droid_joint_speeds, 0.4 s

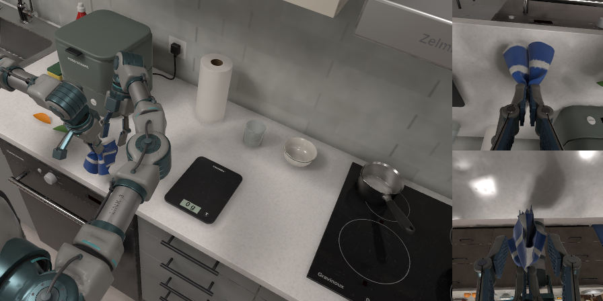R joints 99 -4 -89 47 114 -111 -126, 501 48 136, -43 -2 -90, 3 -100 1, 50. L joints 102 27 -84 118 84 -96 92, 434 49 148, 30 1 -95, -4 100 0, 4. Torso joints 350. Base. Camera -93 -518 931, 66 24 -71, 46 -88 14

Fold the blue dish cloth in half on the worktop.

[-0.01, -0.11, -0.01, -0.28, -0.04, -0.06, -0.16, 0.48, 0.00, 0.00, 0.00, 0.00, 0.00, 0.00, 0.00, 0.93, 0.000, 0.000, 0.000, 0.000]
